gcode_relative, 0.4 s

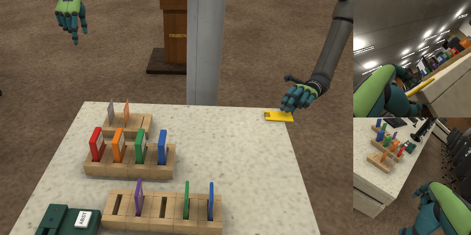R 347 -367 190, 1 4 -100, 99 13 2, 51, tips 15 2 124, 15 92 125, 6 44 74, -10 40 66, -21 39 59. L 389 316 5, 76 -43 -50, -44 23 -87, 44, tips 15 -16 124, 24 -76 126, 6 -75 125, -10 -40 66, -21 -39 59. Camera 1225 152 581, -78 -18 -60, -21 98 -1

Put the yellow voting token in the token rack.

T1 G91 G1 X0.0 Y0.0 Z0.0 A0.0 B0.0 C0.0 S52.1
T2 G91 G1 X2.5 Y1.0 Z-3.5 A-5.3 B-8.7 C1.3 S41.1
T2 M100 (thumb) 0.0 -0.4 0.0
T2 M100 (index) 0.0 0.6 0.0
T2 M100 (middle) 0.0 0.8 0.0
T2 M100 (ring) 0.0 0.1 0.9
